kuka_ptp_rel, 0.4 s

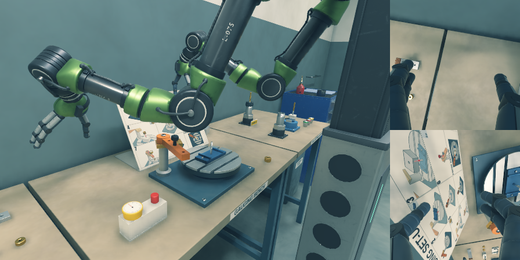R joints -30 21 103 -14 -88 -153, 555 43 263, -4 9 -100, -100 -1 4, 82, tips 0 -50 146, 12 49 147, -12 50 147. L joints 45 15 96 41 -106 63, 510 536 181, 37 22 -90, 26 -96 -13, 126, tips 0 75 145, 12 -74 147, -12 -74 147. Torso joints 801. Base. Camera -225 669 427, 70 -64 -31, -66 -75 3

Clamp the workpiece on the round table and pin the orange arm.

R: PTP_REL {A1 7.26, A2 -3.98, A3 1.87, A4 4.51, A5 -0.03, A6 23.82}
R: GRIP(82.9)
L: PTP_REL {A1 0.09, A2 -0.02, A3 -0.03, A4 0.04, A5 -0.02, A6 -0.08}
